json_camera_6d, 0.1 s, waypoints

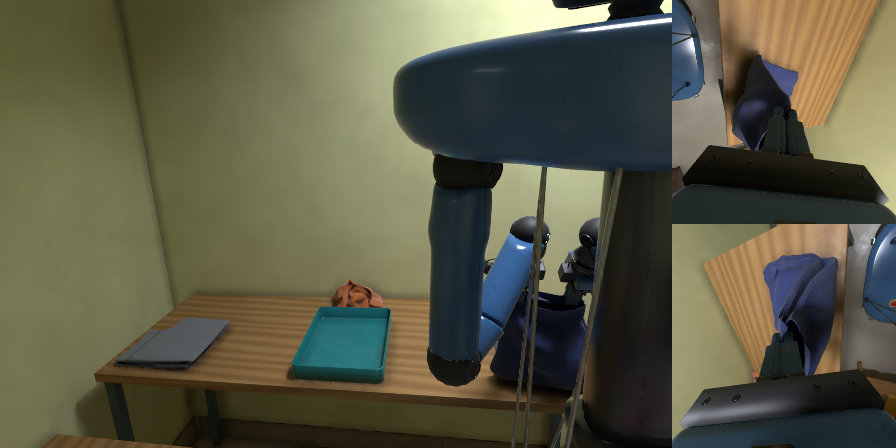R 576 181 1025, 12 71 69, -15 71 -69, 4. L 455 177 1047, 18 70 69, 12 -71 69, 6. Base. Camera 746, -7 -96 -25
{"right": {"position": [0.576, 0.181, 1.025], "rotation": [0.981, 0.019, -0.194, -0.151, 0.705, -0.693], "gripper": 0.004}, "left": {"position": [0.455, 0.177, 1.047], "rotation": [-0.976, 0.042, 0.213, 0.121, -0.711, 0.693], "gripper": 0.006}, "base": [0.000, 0.000, 0.000]}

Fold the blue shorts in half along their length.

{"right": {"position": [0.576, 0.181, 1.026], "rotation": [0.981, 0.018, -0.194, -0.150, 0.705, -0.693], "gripper": 0.000}, "left": {"position": [0.454, 0.177, 1.048], "rotation": [-0.976, 0.042, 0.213, 0.121, -0.711, 0.693], "gripper": 0.005}, "base": [0.023, 0.006, -0.002]}
